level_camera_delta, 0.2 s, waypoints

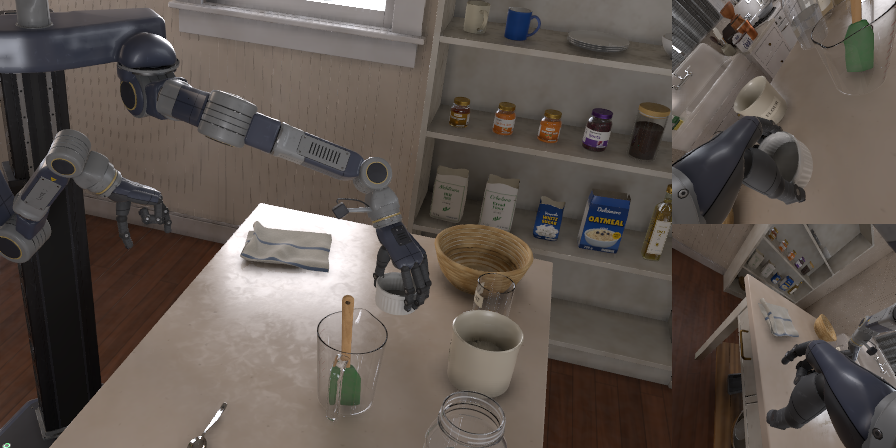R -323 771 1313, 20 97 -11, 80 -10 59, 49, tips 11 4 124, 21 91 125, 7 44 68, -10 41 60, -21 41 54. L 177 821 1232, 0 100 -1, -63 1 78, 80, tips 15 0 126, 22 -93 125, 4 -96 125, -13 -93 122, -28 -91 109. Camera 904, 4 48 88, 100 -7 0

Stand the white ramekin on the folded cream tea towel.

R500500500500500500501i500500500m500500500r500500499l500500500 L471497539500500500485t500460499i499528498m500517499r501506500l500500500
